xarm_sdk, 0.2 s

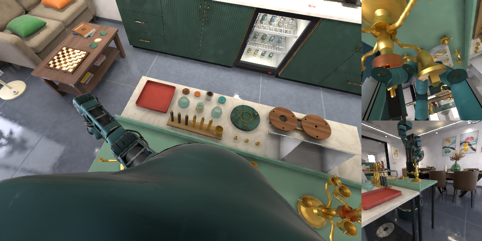R 264 364 1006, -2 -60 -80, 52 -69 50, 10, tips 0 -10 152, 7 4 153, -18 11 154. Base. Camera 91 19 1719, 44 13 -89, 28 -96 0
arm.set_servo_cartesian([264.4, 363.9, 1005.5, 147.8, 18.8, 25.6])
arm.set_gripper_position(55)
arm.move_thumb(0.0, -9.6, 151.7)
arm.move_index(7.2, 4.1, 153.5)
arm.move_middle(-18.5, 10.7, 153.9)
base.move(0.0, 0.0, 0.0)

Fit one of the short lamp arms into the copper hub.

arm.set_servo_cartesian([249.3, 374.9, 1014.1, 146.5, 20.0, 25.2])
arm.set_gripper_position(0)
arm.move_thumb(0.0, -7.0, 150.3)
arm.move_index(4.6, 2.9, 152.3)
arm.move_middle(-16.7, 9.4, 153.3)
